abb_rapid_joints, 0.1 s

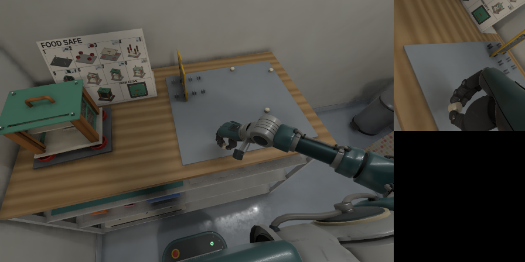R joints 11 64 -42 114 47 -40 10, 428 -204 59, 0 0 -100, 82 57 0, 10, tips 15 33 123, 24 56 125, 6 61 126, -10 43 56, -22 42 51. Torso joints 847. Base. Head -13 58. Camera 120 -21 704, 52 -12 -85, -23 -97 0
MoveAbsJ [11.1,63.5,-42.1,114.2,47.3,-40.2,9.6], vmax, fine, tool0;
g_MoveTo 10.1;
Set_thumb [15.3,33.4,123.5];
Set_index [23.9,56.2,125.1];
Set_middle [5.6,60.6,125.7];
Set_ring [-9.9,42.7,55.7];
Set_little [-22.0,42.1,50.8];
Set_torso [847.0];
Set_base [0.0,0.0,0.0];
Set_head [-13.3,57.6];

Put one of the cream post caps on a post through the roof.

MoveAbsJ [11.3,63.9,-41.8,114.8,47.6,-40.7,9.8], vmax, fine, tool0;
g_MoveTo 0.4;
Set_thumb [15.2,44.4,120.5];
Set_index [22.9,51.6,123.0];
Set_middle [6.0,51.1,121.2];
Set_ring [-10.0,42.3,56.0];
Set_little [-21.6,42.0,51.0];
